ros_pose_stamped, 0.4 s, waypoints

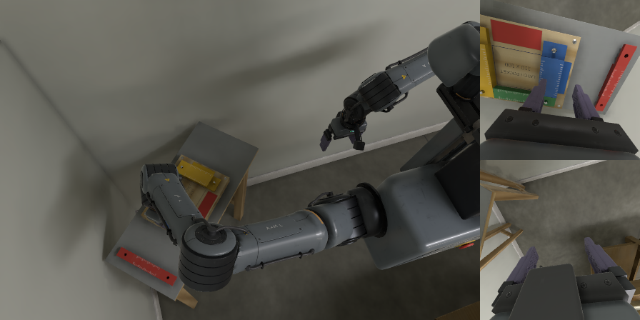R 314 64 195, 0 0 -100, 0 -100 0, 94. L 253 647 102, 0 0 -100, -73 68 0, 52. Base. Camera -110 548 1132, 43 -15 -89, -28 -96 3
right_pose: {position: {x: 0.3143, y: 0.0636, z: 0.1950}, orientation: {x: -1.000, y: 0.000, z: 0.000, w: 0.000}}
right_gripper: {position: 0.0940}
left_pose: {position: {x: 0.2534, y: 0.6474, z: 0.1019}, orientation: {x: 0.400, y: -0.917, z: 0.001, w: 0.001}}
left_gripper: {position: 0.0520}
base: {forward: 0.0000, left: 0.0000, turn_left: 0.000}

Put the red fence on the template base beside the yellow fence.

right_pose: {position: {x: 0.3144, y: 0.0634, z: 0.1951}, orientation: {x: -1.000, y: 0.000, z: 0.000, w: 0.000}}
left_pose: {position: {x: 0.1761, y: 0.7169, z: 0.0929}, orientation: {x: 0.399, y: -0.917, z: 0.002, w: 0.001}}
left_gripper: {position: 0.0480}
